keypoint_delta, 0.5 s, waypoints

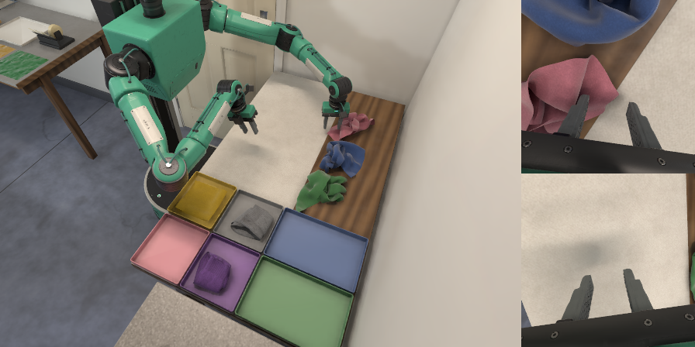R -41 878 906, 33 94 -2, 86 -31 -40, 40. L 322 962 1021, 2 100 0, -100 2 8, 50. Base. Camera 1013, 0 79 61, 100 0 0

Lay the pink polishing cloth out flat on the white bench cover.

R500500500 L499526499504500498494501502 B500500500
